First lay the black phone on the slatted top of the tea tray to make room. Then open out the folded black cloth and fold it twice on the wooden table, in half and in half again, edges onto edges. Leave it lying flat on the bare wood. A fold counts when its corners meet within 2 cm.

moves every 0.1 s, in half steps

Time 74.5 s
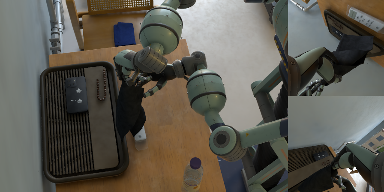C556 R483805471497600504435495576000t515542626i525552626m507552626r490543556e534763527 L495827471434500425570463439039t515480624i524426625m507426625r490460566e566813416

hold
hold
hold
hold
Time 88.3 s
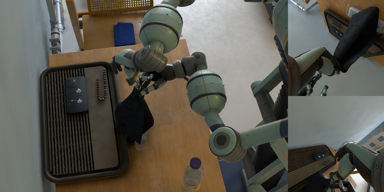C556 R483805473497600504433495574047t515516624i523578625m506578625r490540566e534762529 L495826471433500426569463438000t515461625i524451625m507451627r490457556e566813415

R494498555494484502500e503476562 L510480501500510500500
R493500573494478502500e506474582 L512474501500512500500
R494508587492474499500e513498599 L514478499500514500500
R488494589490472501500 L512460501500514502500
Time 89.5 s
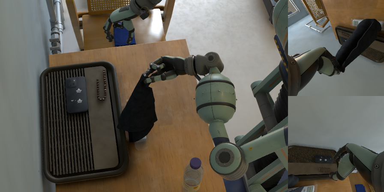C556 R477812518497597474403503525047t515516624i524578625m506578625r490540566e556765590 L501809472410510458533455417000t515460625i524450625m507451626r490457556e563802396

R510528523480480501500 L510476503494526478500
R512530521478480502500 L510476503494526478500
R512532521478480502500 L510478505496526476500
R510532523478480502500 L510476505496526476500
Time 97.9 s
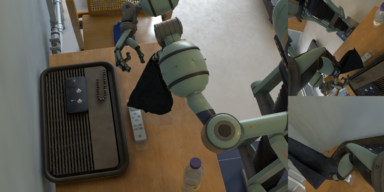C556 R489847518551537422416501445047t515516624i524578625m506578625r490540566e563806582 L509794482443577529418448476000t516459625i525450625m507451627r490457556e553767399

hold
hold
hold
hold
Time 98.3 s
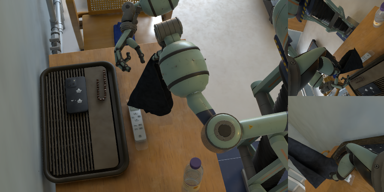C556 R489847518551537422416501445047t515516624i524578625m506578625r490540566e563806582 L509794482443577529418448476000t516459625i525450625m507451627r490457556e553767399

hold
hold
hold
hold
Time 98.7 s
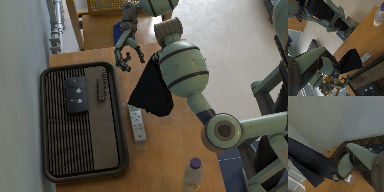C556 R489847518551537422416501445047t515516624i524578625m506578625r490540566e563806582 L509794482443577529418448476000t516459625i525450625m507451627r490457556e553767399

hold
hold
hold
hold
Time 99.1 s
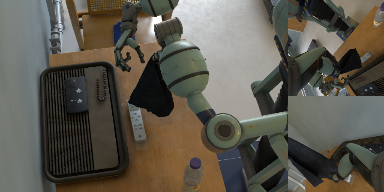C556 R489847518551537422416501445047t515516624i524578625m506578625r490540566e563806582 L509794482443577529418448476000t516459625i525450625m507451627r490457556e553767399

hold
hold
hold
R515498491500496502500
R529498480500492502500
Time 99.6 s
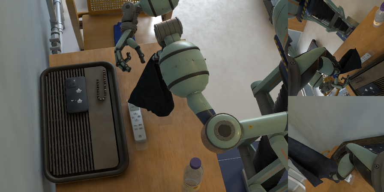C556 R490847517552537423417500444047t515516624i524578625m506578625r490540566e563806582 L509794482443577529418448476000t516459625i525450625m507451627r490457556e553767399

R538500471500486500500
R544500467500484500500
R549500462500482500500
R551502462500480502500
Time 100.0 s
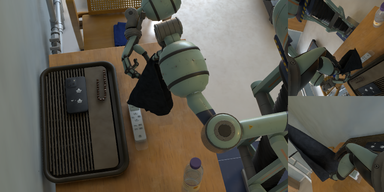C556 R499847510560537430424500435047t515516624i524578625m506578625r490540566e564807582 L509794482443577529418448476000t516459625i525450625m507451627r490457556e553767399

R548502464500482502500
R542504469500488500500
R536508471500494500500
R532510476e489508481
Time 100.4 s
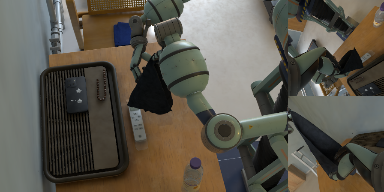C556 R508849503567538436431500428047t515516624i524578625m506578625r490540566e565809582 L509794482443577529418448476000t516459625i525450625m507451627r490457556e553767399

R528510478
R527510480
R527510480
R527510480
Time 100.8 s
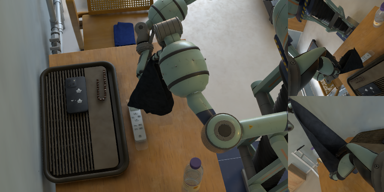C556 R513852498567538436431500428047t515516624i524578625m506578625r490540566e567810583 L509794482443577529418448476000t516459625i525450625m507451627r490457556e553767399

R523508482
R517506489
R510502493
hold
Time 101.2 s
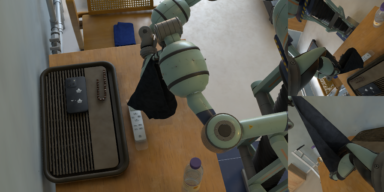C556 R516854495567538436431500428047t515516624i524578625m506578625r490540566e569811583 L509794482443577529418448476000t516459625i525450625m507451627r490457556e553767399

hold
R504496502
hold
hold
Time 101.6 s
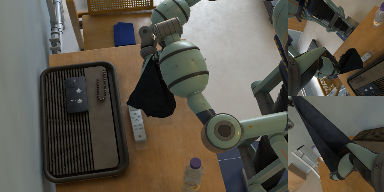C556 R516853495567538436431500428047t515516624i524578625m506578625r490540566e569811583 L509794482443577529418448476000t516459625i525450625m507451627r490457556e553766399

R502498500500498500500
hold
hold
hold
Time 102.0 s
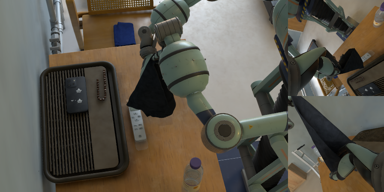C556 R516854495567538437431500427047t515516624i524578625m506578625r490540566e568811583 L509794482443577529418448476000t516459625i525450625m507451627r490457556e553766399

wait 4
Rt500501500i500499500m500499500
Rt500505500i500495500m500495500
hold
Rt500505500i500495500m500495500
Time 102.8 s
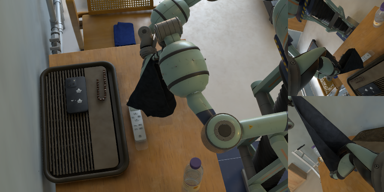C556 R516853495568538437432500427038t515520624i523573625m506574625r490540566e568811583 L509794482443577529418448476000t516459625i525450625m507451627r490457556e553766399

Rt500504500i500495500m500495500
Rt500504500i500495500m500495500
Rt500504500i500495500m500495500
Rt500504500i500495500m500495500
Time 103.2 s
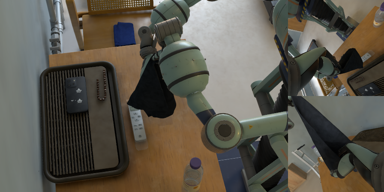C556 R516854495568538437432500427028t515524624i523568625m506568625r490540566e568811583 L509794482443577529418448476000t516459625i525450625m507451627r490457556e553766399

Rt500504500i500495500m500495500
Rt500504500i500495500m500495500
Rt500505500i500495500m500495500
Rt500505500i500495500m500495500
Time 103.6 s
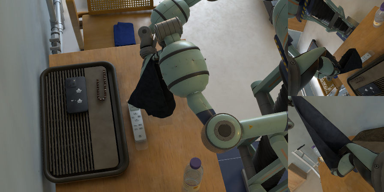C556 R516853495568538437432500427017t515529624i524561625m506562625r490540566e568811583 L509794482443577529418448476000t516459625i525450625m507451627r490457556e553766399

Rt500505500i500495500m500495500
Rt500505500i500495500m500495500
Rt500505500i500495500m500495500
Rt499505500i500495500m500495500
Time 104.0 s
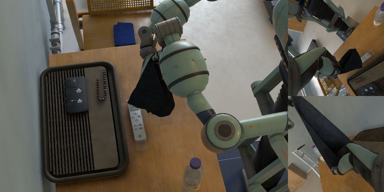C556 R516853495568538437432500427005t516535625i524555626m506555625r490540566e568811583 L509794482443577529418448476000t516459625i525450625m507451627r490457556e553766399

Rt499505500i500495500m500495500
Rt500505500i500494500m500495500
Rt500506500i500494499m500495500
Rt500507499i500494498m500494499
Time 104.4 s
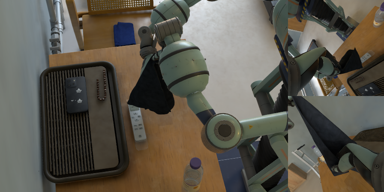C556 R516853495568538437432500427000t515537626i525551626m507552627r490540566e568811583 L509794482443577529418448476000t516459625i525450625m507451627r490457556e553766399

Ri499497499m500498499
Rt501518494i497492497m499492495r500500499
Rt503530487i495487495m498486492r500500497
Rt505539479i494481491m497481488
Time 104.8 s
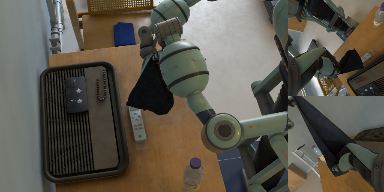C556 R516853495568538437432500427000t514538625i524550626m507551626r490540564e568811583 L509794482443577529418448476000t516459625i525450625m507451627r490457556e553766399

Rr500500497
Rr500500497
hold
Rm497482489r500500497
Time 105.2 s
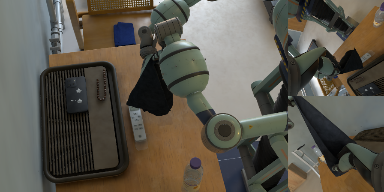C556 R516853495568538437432500427000t514539625i523549625m507551626r490540561e568811583 L509794482443577529418448476000t516459625i525450625m507451627r490457556e553766399

Rr500501497
hold
Rr500501497
Rr500501498
R504498502r500501498
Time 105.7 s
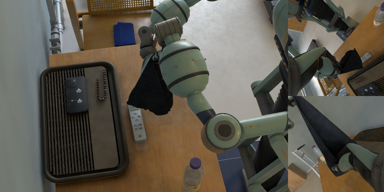C556 R516853495568538437432500427000t514539625i523549625m507551626r490542557e568811583 L509794482443577529418448476000t516459625i525450625m507451627r490457556e553766399

R501494512504502504500r500501499 L504498500502496500500
R496486524509504507500r500501499 L502498502502490502500
R489480539513508513500 L502498502504486502500
R488476551519510515500 L502498502506482502500
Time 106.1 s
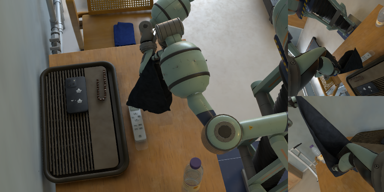C556 R514851500563545437429501429000t514539625i523549625m507551626r490543556e570807588 L509794482441576527420448470000t516459625i525450625m507451627r490457556e554767398

R484470559523510516500 L502500500506480502500
R482468561523510518500 L502500500506478504500
R480466562526512520500e498450526 L500502502508476503500
R480466558527512518500 L498504502508476503500
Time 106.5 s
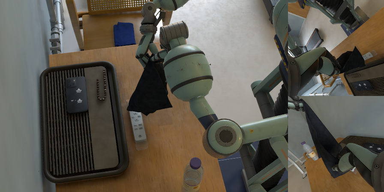C556 R509846513551564443423503436000t514539625i523549625m507551626r490543556e574795598 L508794482435573520427449454000t516459625i525449625m507451627r490457556e554769396

R482464553527512516500 L498506502508474503500
R482462551529512516500 L498508502510474503500e502512496
R481460547529514516500 L496508502510474503500e502510496
R481462541529514516500 L496510504508474503500
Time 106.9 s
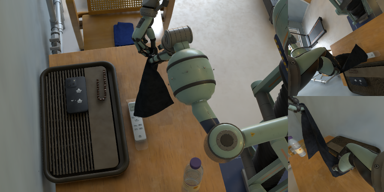C556 R504838525537581454417507445000t514539625i523549625m507551626r490543556e577784604 L506796482430571512439451437000t516459625i525449625m507451627r490457556e555770393

R481464540531512514500 L496512504508474503500
R481464538531512514500t506538480 L494512504510474503500
R482466533529514514500 L494516502510474505500
R484466529531514512500 L496522502508474505500
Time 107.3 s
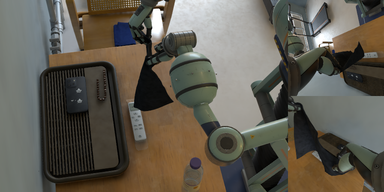C556 R499831534524593471411510456000t514539625i523549625m507551626r490543556e579777607 L504800482427568502455455423000t516459625i525449626m507451627r490457556e556773393

R486468525531514512500 L498524502508474505500
R485472519531514512500 L498526502508474505500
R487474517531514510500 L498528502508474505500
R487476515531514508500 L498532502508474505500
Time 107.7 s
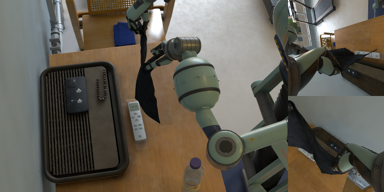C556 R495825539515598491406512468000t514539625i523549625m507551626r490543556e577775606 L503805482425566492473459413000t516459625i525449626m507451627r490457556e556778393

R487480511531514508500 L498536502508474505500
R489482509531514508500 L498538502509474507500
R492486507529512508500 L500540502507474508500
R496490504527510506500 L500538502506476506500
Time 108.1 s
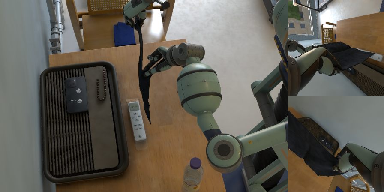C556 R492822542510599512403512481000t514539625i523549625m507551626r490543556e571774602 L502814482425563481493464407000t516459625i525449626m507451627r490457556e558786394

R498494502522508502500e455500465 L502530504506482506500
R498496502516506503500 L502522504504486506500
R500496502510504501500 L504512502
L504504500
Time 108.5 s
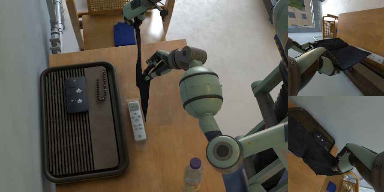C556 R491821543510597524402513488000t514539625i523549625m507551626r490543556e566774599 L501819482425562475504467406000t516459625i525449626m507451627r490457556e559791396

hold
hold
L504498500500498500500
hold
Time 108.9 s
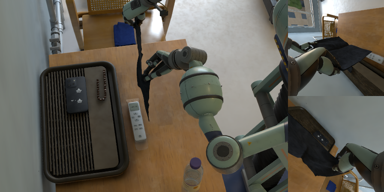C556 R491821543510596524402513488000t514539625i523549625m507551626r490543556e566774599 L501820482426562474505467406000t516459625i525449626m507451627r490457556e559791396

hold
hold
hold
hold
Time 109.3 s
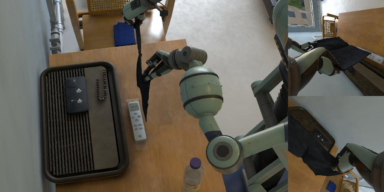C556 R491821543510596524402513488000t514539625i523549625m507551626r490543556e566774599 L501820482426562474505467406000t516459625i525449626m507451627r490457556e559791396

hold
hold
hold
R508512501 L508510501500502500500
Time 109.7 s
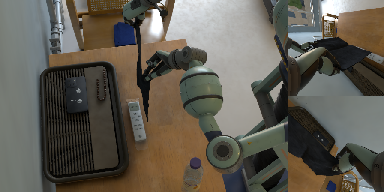C556 R491821543510596524402513488000t514539625i523549625m507551626r490543556e566774599 L501820482426562474505467406000t516459625i525449626m507451627r490457556e559791396

R516526503 L516522503498502498500
R522540504500500498500 L524534504498502498500
R525548506 L531542506500504498500
R531558506500502496500 L534552504500504496500
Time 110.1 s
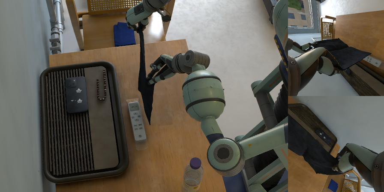C556 R495829544511596524402514488000t514539625i523549625m507551626r490543556e569776600 L506827483426563475502466406000t516459625i525449626m507451627r490457556e560795395

R532562506500502496500 L538556505498504496500
R536562505500502494500 L543556507498506496500
R539558507501502492500 L545552507500506496500
R541556509501502490500 L547552507500506496500
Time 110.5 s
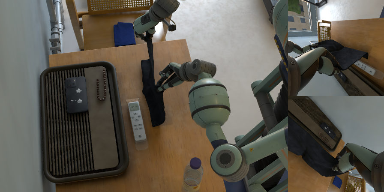C556 R502843545516596524402519489000t514539625i523549625m507551626r490543556e572780602 L514839484427565478498465406000t516459625i525449626m507451627r490457556e564802395

R547556509503502488500 L553554506498506496500
R551552508503504486500 L555552508498506494500
R551550508503504484500 L557552508498506494500e514522499
R551550508503504484500 L557552508500506494500e514522499
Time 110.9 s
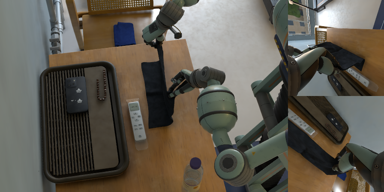C556 R513855547527593526405530492000t514539625i523549625m507551626r490543556e574783602 L525852486429567480492464407000t516459625i525449626m507451627r490457556e568809395

R551552508503504484500e487516487 L557552508500506494500
R551550508503504486500 L557552508498506494500
R549548508503504486500 L557550508498506494500
R551550508501502486500 L559550510500506494500
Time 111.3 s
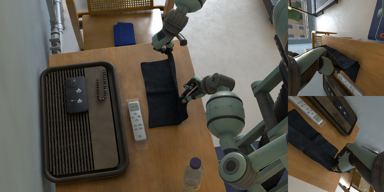C556 R524867549539588527409541496000t514539625i523549625m507551626r490543556e575786602 L537864487431570482486464408000t516459625i525449626m507451627r490457556e573816395

R551548508501502488500 L557550510499508492500
R551544510503504488500 L555550508497508492500
R551542508501504488500 L555548508497508492500
R553542508501502490500 L559546508499510490500
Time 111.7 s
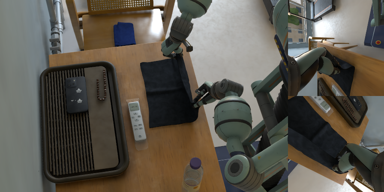C556 R535877550548584526413550498000t514539625i523549625m507551626r490543556e577789602 L549875489434574485479464409000t516459625i525449626m507451627r490457556e578822396

R557540510501502492500 L559544508499510490500
R557532510501502492500 L555538508497508490500
R553526508 L551532508499508492500
R543518507500500496500 L543524507499506492500
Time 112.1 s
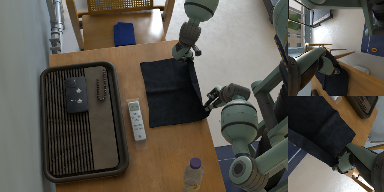C556 R547885552552581527416554500000t514539625i523549625m507551626r490543556e580791604 L561884491439578489470465411000t516459625i525449626m507451627r490457556e582826397

R532514506 L530516504500504494500
R518506503 L518510503
L508504499
hold
